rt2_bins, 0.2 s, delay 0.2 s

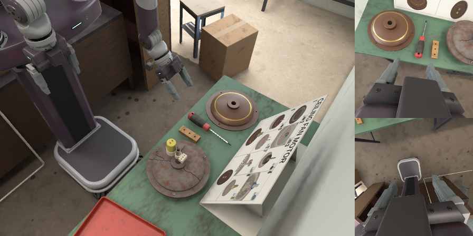R 327 -125 319, 0 0 -100, 0 -100 0, 94. L 509 212 111, 63 3 -78, 3 -100 -2, 72. Base. Camera 933 -345 865, -38 47 -80, 78 63 0

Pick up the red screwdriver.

0 128 128 128 128 128 128 0 126 126 124 128 113 128 60 128 128 128
